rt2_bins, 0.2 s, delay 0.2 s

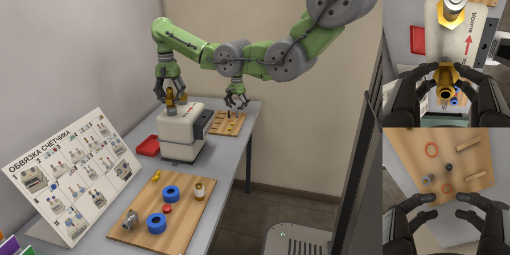R 455 -481 745, 0 0 -100, 94 -34 0, 33, tips 18 -25 130, 18 24 131, -18 24 130, -18 -24 131. L 610 -13 973, -1 1 -100, -100 -7 1, 26, tips 19 20 145, 18 -22 145, -18 -22 145, -18 21 145. Base. Camera 147 891 1370, 35 -81 -46, -93 -36 -7

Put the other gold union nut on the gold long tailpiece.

0 128 128 128 128 128 128 188 128 128 128 128 128 128 128 128 128 128 128 128 128 128 124 128 128 128 232 128 128 128 128 128 128 128 128 128 128 128 128 128 128 128
